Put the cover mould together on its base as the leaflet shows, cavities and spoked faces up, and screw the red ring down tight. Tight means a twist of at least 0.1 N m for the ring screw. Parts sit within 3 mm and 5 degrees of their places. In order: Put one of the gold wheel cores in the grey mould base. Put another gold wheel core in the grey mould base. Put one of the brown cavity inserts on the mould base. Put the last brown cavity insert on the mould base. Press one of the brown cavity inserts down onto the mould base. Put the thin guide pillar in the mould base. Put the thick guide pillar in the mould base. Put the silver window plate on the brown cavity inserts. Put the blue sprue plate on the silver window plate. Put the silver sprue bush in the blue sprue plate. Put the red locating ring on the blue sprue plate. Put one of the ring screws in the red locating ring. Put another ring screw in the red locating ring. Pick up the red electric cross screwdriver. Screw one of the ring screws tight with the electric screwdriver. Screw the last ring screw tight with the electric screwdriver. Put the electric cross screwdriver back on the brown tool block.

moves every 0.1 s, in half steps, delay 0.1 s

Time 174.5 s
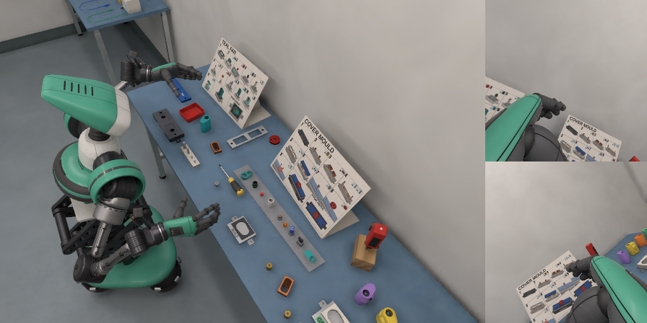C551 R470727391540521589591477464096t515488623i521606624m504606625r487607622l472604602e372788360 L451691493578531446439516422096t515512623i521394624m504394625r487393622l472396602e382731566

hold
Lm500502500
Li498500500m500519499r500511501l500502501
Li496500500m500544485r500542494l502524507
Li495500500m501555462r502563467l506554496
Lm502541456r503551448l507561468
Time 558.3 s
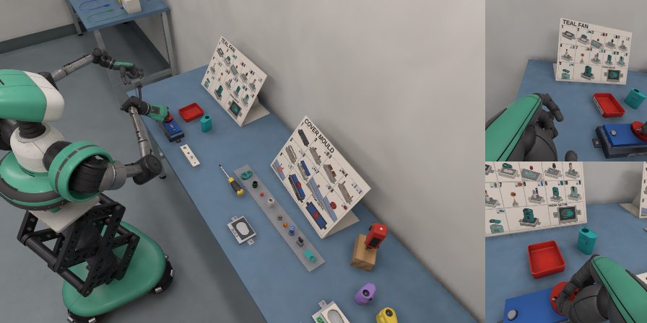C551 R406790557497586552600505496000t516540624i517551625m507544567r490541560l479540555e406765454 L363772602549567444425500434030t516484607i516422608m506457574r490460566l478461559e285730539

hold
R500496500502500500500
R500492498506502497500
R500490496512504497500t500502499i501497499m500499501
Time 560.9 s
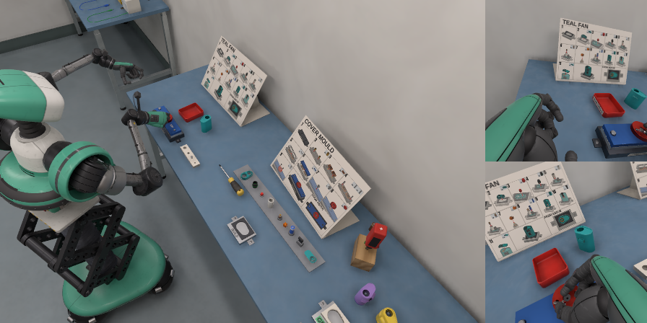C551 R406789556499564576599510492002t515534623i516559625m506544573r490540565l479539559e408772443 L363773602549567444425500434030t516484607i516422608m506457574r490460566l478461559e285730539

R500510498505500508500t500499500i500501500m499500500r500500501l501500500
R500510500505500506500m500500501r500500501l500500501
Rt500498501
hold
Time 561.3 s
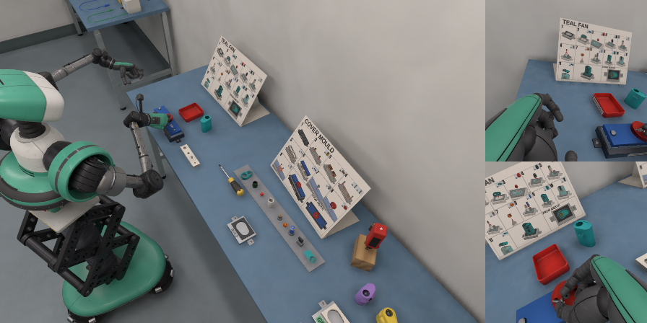C551 R406791556495561579598516493003t515533624i516559625m506543574r490540566l479539559e408773441 L363773602549567444425500434030t516484607i516422608m506457574r490460566l478461559e286730539

hold
hold
R500500498498500500500
R500498500490498501500
R498496502482496500500
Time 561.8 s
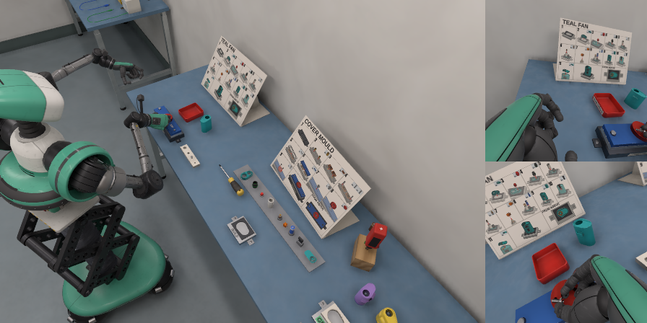C551 R406792555494563578598517493004t515533625i516560625m506544575r490541566l478539560e408773441 L363773602549567444425500434030t516484607i516422608m506457574r490460566l478461559e285730539

R498498502
R498502500
R500504498498500500500
R500504498
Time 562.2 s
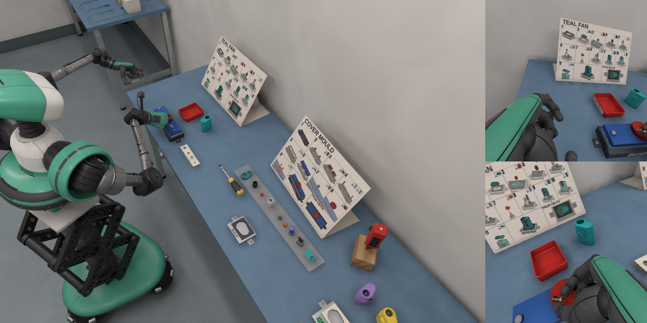C551 R405792556493567574598517493004t515533625i516560625m506544575r490541566l478539560e408772443 L363773602549567444425500434030t516484607i516422608m506457574r490460566l478461559e285730539

hold
R500502500
R500502500
R500500500i500501500
hold
hold
Ri499502501
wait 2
R502500500
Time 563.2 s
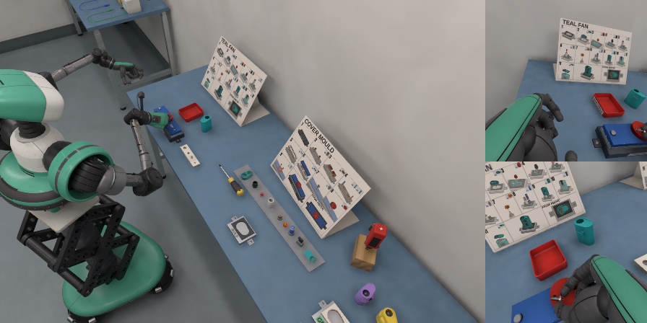C551 R405792556493568573598517493004t515533625i515560626m506544575r490541566l478539560e408772443 L363772602549567444425500434030t516484607i516422608m506457574r490460566l478461559e285730539

R502500500500500498500i499502500
R500500500500500496500t500504500i500498500
R500500500500500496500t500506500i501495500
hold
Rt500502500
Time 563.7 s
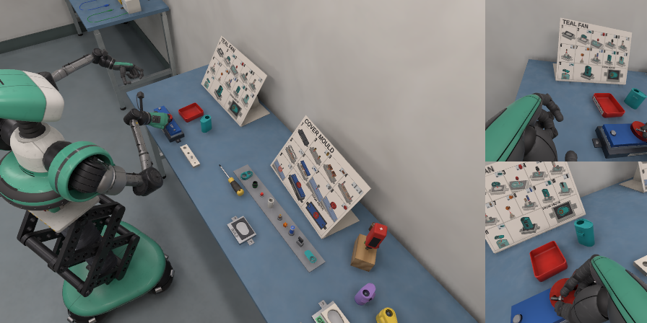C551 R405792556495568573599515493001t515535625i516558626m506544575r490541566l478539560e408772444 L363773602549567444425500434030t516484607i516422608m506457574r490460566l478461559e286730539

Rt500506498i500495498m500500499r500500499l501500499
Rt500508497i500494497m500500497r500500497l501500497
hold
Rt500507498m500500497r500500497l500500497
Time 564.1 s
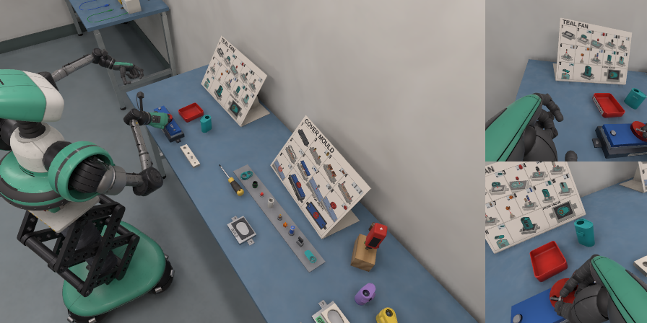C551 R405792556495568573599515494000t515535625i516557625m506544573r490540564l479539558e408772444 L363773602549567444425500434030t516484607i516422608m506457574r490460566l478461559e285730539

Ri500496499m500500497r500500497l500500498
Rm500500497l500500498
hold
Rm500500497r500501498l500501498
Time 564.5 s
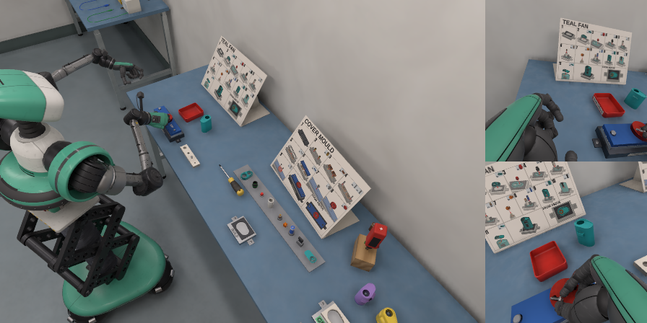C551 R405792556495568573599515493000t515535625i516557625m506544568r490540560l478540555e408772444 L363773602549567444425500434030t516484607i516422608m506457574r490460566l478461559e285730539

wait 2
R500498500
R500496500
R500494500
hold
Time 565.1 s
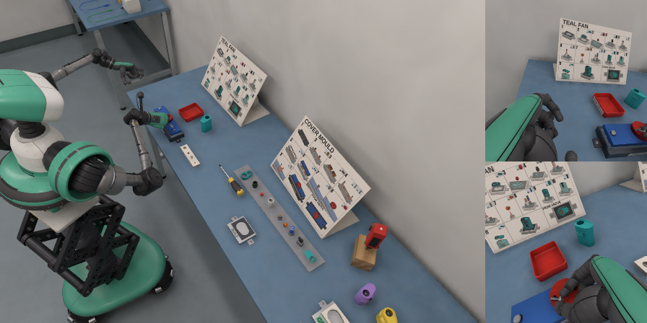C551 R405792556495568573599515493000t515536625i516557625m507544567r490541559l478540554e408772444 L363773602549567444425500434030t516484607i516422608m506457574r490460566l478461559e285730539

R500496500
hold
hold
hold
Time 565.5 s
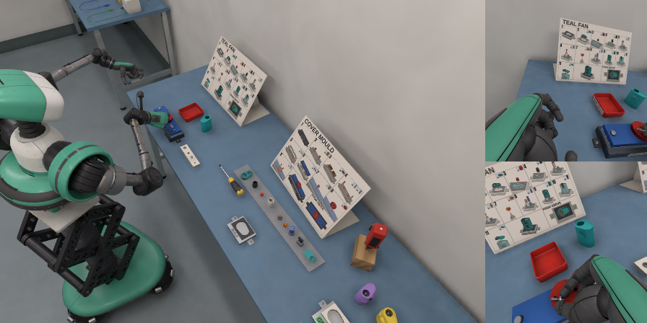C551 R406791556495568573599515493000t515536625i516557625m507544567r490541559l478540554e408772444 L363773602549567444425500434030t516484607i516422608m506457574r490460566l478461559e286730539

R500502498t501506498i500496499
R500504500t501505498i500497499
R500504500m500500501r500500501l501500501
R500504500t501504499
Rt501503499
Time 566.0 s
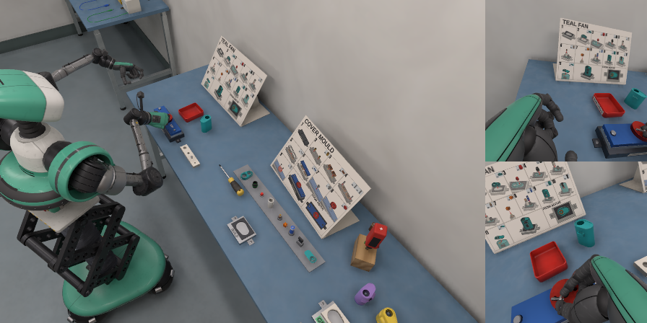C551 R406792556495568573599515493000t515536624i516558626m507544567r490541559l479540554e408772444 L363773602549567444425500434030t516484607i516422608m506457574r490460566l478461559e285730539

Ri501497499m500500501r500500501l500500501
hold
Rm500500501r500500501
Ri500497499m500500501l500499501
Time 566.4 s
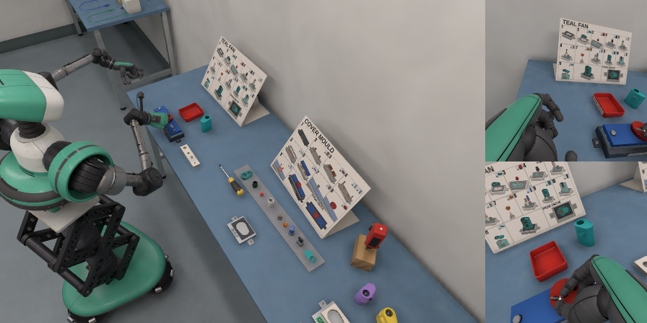C551 R406792556495568573599515493000t516536624i516558626m507544569r490541561l479540555e408772443 L363773602549567444425500434030t516484607i516422608m506457574r490460566l478461559e285730539

hold
Rr500500501
hold
hold
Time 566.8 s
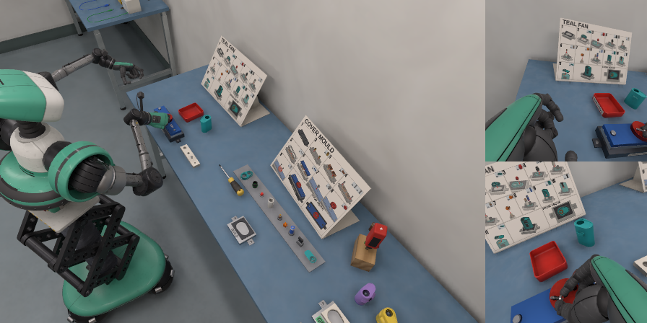C551 R406792556495568573599515493000t516536624i516558625m507544569r490541562l478539556e408772443 L363773602549567444425500434030t516484607i516422608m506457574r490460566l478461559e285730539

R498498500
R498496500
hold
R500494500
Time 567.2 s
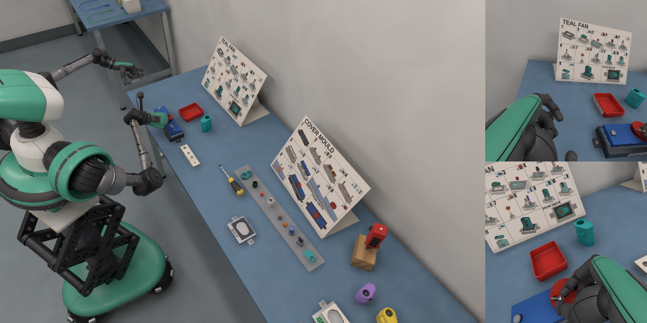C551 R405792556495568573599515493000t516536624i516558625m507544569r490541562l478539556e408772444 L363773602549567444425500434030t516484607i516422608m506457574r490460566l478461559e285730539

Rt499503499m500500501
hold
hold
hold
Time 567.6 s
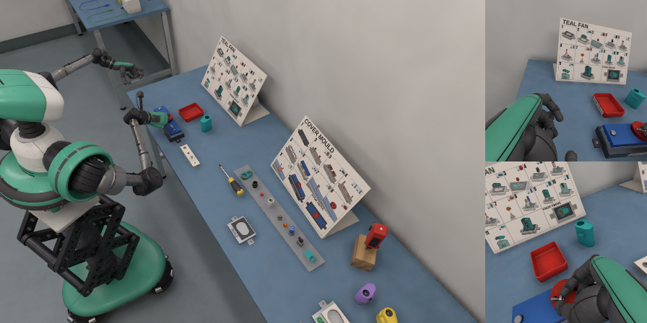C551 R405792556495568573599515493000t515536624i516558625m507544570r490541562l478539556e408772444 L363773602549567444425500434030t516484607i516422608m506457574r490460566l478461559e285730539

hold
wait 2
R504496502490490497500
R506494503478480496500
R511492505471476495500
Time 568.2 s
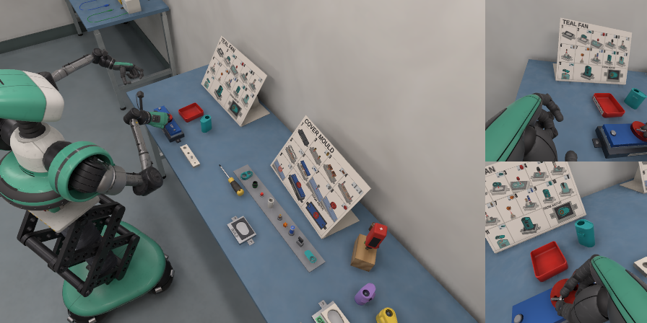C551 R406791556492571570599514497000t515536624i516558625m507544570r490541562l478539556e409771445 L363773602549567444425500434030t516484607i516422608m506457574r490460566l478461559e285730539

R509494505471474495500
R507494505471474493500
R505494506471476493500
R503492506473476491500
